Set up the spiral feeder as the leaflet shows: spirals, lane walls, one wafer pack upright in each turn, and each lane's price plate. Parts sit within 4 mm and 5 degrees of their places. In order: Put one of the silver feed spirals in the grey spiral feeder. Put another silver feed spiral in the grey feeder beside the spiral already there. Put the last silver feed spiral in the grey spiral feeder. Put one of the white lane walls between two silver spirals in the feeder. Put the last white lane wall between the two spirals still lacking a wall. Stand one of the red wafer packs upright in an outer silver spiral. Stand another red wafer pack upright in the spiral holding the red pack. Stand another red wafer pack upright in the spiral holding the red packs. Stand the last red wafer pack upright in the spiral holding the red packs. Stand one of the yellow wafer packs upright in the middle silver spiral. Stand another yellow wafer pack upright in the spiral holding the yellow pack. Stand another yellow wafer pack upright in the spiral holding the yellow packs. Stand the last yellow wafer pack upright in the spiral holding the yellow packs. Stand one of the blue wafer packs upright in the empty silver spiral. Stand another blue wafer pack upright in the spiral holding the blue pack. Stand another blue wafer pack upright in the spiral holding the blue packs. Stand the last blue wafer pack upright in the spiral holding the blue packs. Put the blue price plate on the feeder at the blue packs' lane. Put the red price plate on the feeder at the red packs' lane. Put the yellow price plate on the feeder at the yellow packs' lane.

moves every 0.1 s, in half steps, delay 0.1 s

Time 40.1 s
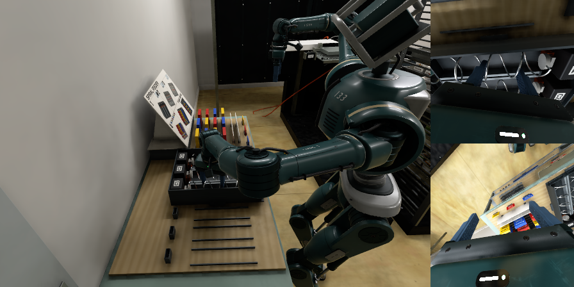C534 R570582517500600501467501406110e644530529 L491650408500600507404498529062e518575337

R500500500500500500460 L500500500
R500500500500500500460
R500500500500500500460
R500500500500500500460
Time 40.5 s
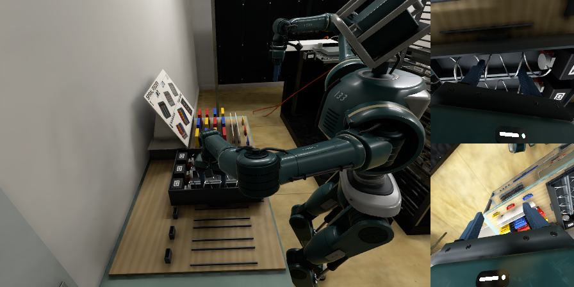C534 R570582517500600501467501406076e644530529 L491650408500600507404498529072e518575336

R500500500500500500460
R500500500500500500460
R500500500500500500466
hold
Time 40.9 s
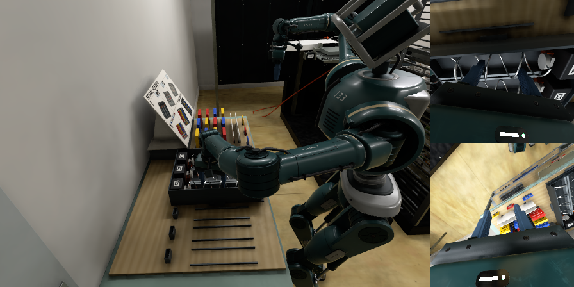C534 R570582517500600501467501406040e644530529 L491650408500600507404498529072e518575336

hold
hold
hold
hold
L500496500
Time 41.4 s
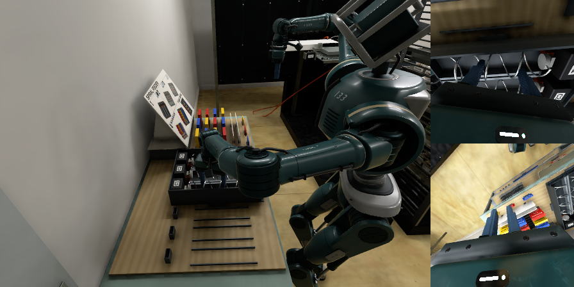C534 R570582517500600501467501406020e644530529 L491650408500600507404498529072e518575336

L502482499
L502460499
L502436499
L500426500
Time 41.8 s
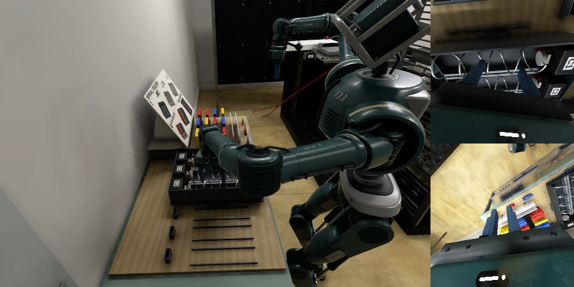C534 R570582517500600501467501406020e644530529 L491640408499600507404497529072e519572335

L500438500
L500460500
L500482500
hold
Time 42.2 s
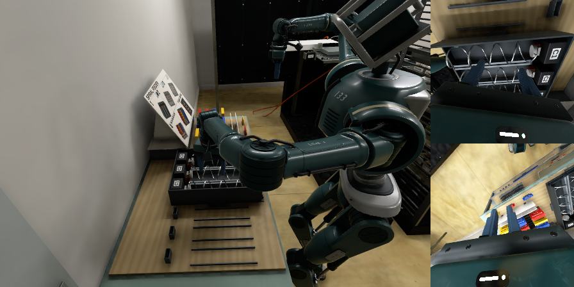C534 R570582517500600501467501406020e644530529 L491632408500600507404498529072e520568334

hold
B500499502
B500497511
B501494524
B502490538
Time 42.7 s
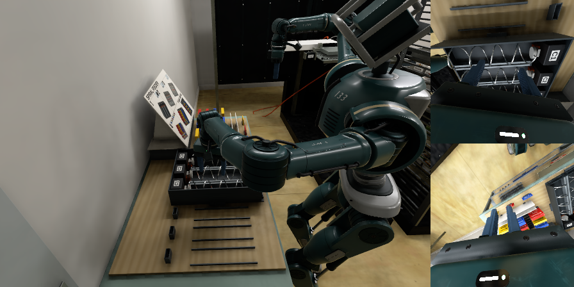C534 R567582516500600501470501405020e641530531 L492632404499600507403498526072e522568332

B502487550
B503484561
B503482568
B504481573
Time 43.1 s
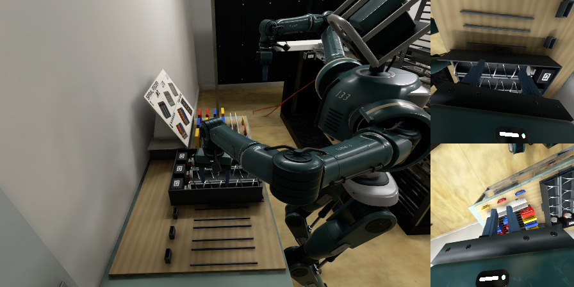C534 R550582511500600501487501401020e620530539 L495632388498600507400498509072e538568322

B504481575
B504481573
B503482569
B503484562
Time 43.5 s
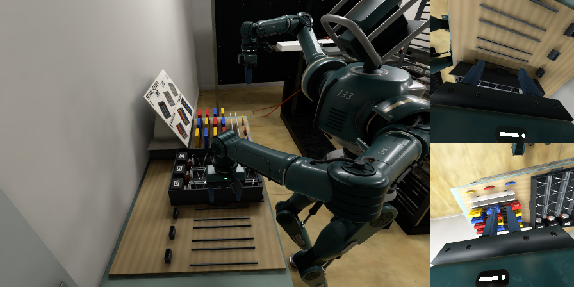C534 R530582501500600501509501400020e592530543 L504633369497600507401498487072e560568314

B502487552
B502489541
B501493528
B500497514
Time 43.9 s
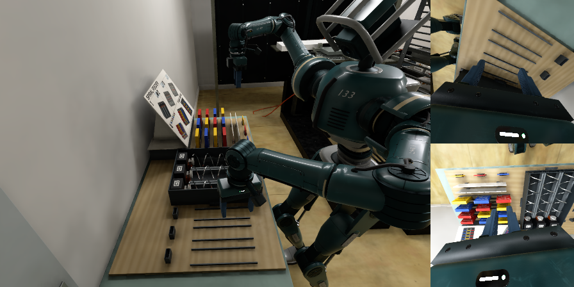C534 R520582493500600501522501403020e576530543 L511632358496600506404498474072e574568312

hold
hold
hold
hold
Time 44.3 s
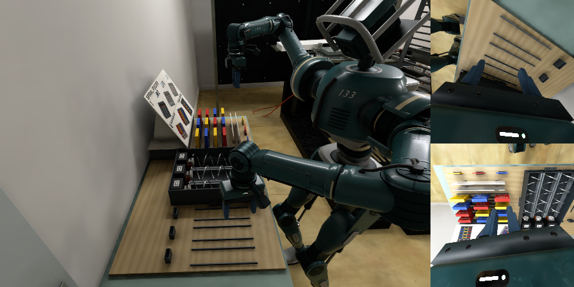C534 R520582493499600501522501403020e576530543 L511632358496600506404498474072e574568311

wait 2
R501500502
R500500507500504500500
R498502515501512502500
R499504524501518502500
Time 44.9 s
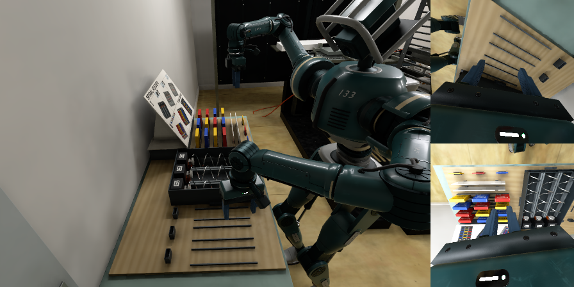C534 R520582494499600501520501402020e576531543 L511632358496600506404498474072e574568311

R500504533502524503500e521506511
R500506545502532503500e529506512
R501508551500538504500e531512516
R504512554500542504500e532518520
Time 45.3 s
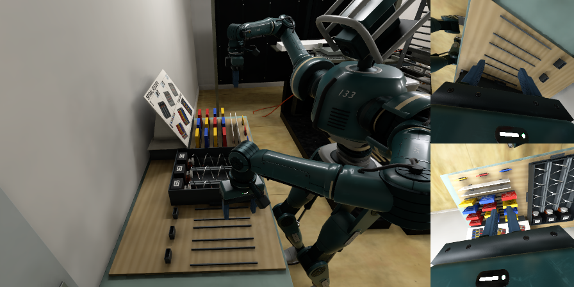C534 R520583502497600502500502400020e582533547 L511633358496600506404498474072e574568311

R506518558500546504500e533524522
R508522561499548503500
R510528560499550503500
R511532559498554501500e533536522
